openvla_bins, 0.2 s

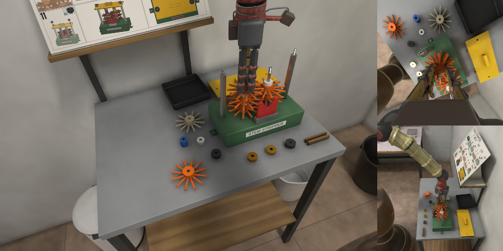R 156 -121 634, 11 70 70, 11 -71 69, 29. Base. Camera 545, -11 -70 -71

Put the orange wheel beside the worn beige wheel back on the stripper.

129 131 130 128 128 128 39 128 128 128
